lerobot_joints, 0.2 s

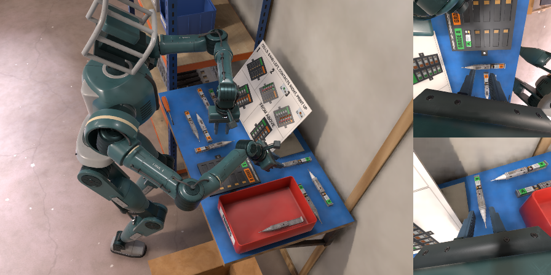R joints 77 31 -90 87 -137 47 51, 643 -78 48, 69 27 -67, 37 -93 0, 32. L joints 96 11 -86 94 96 -95 3, 408 -29 143, 0 0 -100, -99 -16 0, 31. Torso joints 365. Base. Camera 364 -1040 1378, -1 62 -79, 99 8 6
{"right_j1.pos": 76.8, "right_j2.pos": 31.0, "right_j3.pos": -89.6, "right_j4.pos": 86.8, "right_j5.pos": -136.6, "right_j6.pos": 46.6, "right_j7.pos": 51.1, "right_grip.pos": 29, "left_j1.pos": 95.9, "left_j2.pos": 10.6, "left_j3.pos": -85.8, "left_j4.pos": 93.9, "left_j5.pos": 96.4, "left_j6.pos": -94.8, "left_j7.pos": 3.3, "left_grip.pos": 28, "t1.pos": 364.7, "forward.pos": 0.0, "left.pos": 0.0, "turn_left.pos": 0.0}

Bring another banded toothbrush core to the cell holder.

{"right_j1.pos": 76.9, "right_j2.pos": 31.0, "right_j3.pos": -89.6, "right_j4.pos": 86.8, "right_j5.pos": -136.5, "right_j6.pos": 46.7, "right_j7.pos": 51.1, "right_grip.pos": 29, "left_j1.pos": 96.0, "left_j2.pos": 10.6, "left_j3.pos": -85.8, "left_j4.pos": 93.8, "left_j5.pos": 96.4, "left_j6.pos": -94.8, "left_j7.pos": 3.3, "left_grip.pos": 27, "t1.pos": 364.7, "forward.pos": 0.0, "left.pos": 0.0, "turn_left.pos": 0.0}
